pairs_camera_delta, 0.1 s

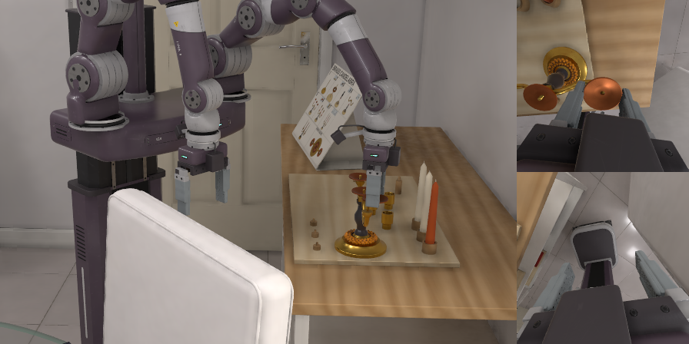R -114 62 1559, -2 95 32, -70 21 -68, 94. L 254 54 1646, -1 95 31, -30 30 -91, 53. Base. Camera 751, 2 -95 -32

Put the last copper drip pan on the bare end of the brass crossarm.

R: position x=-1 y=+0 z=+0 | L: position x=-14 y=+4 z=+4 rotation rx=+0.1 ry=+0.0 rz=+0.1 grip=-10 | base forward=+0 left=+0 turn_left=+0.0
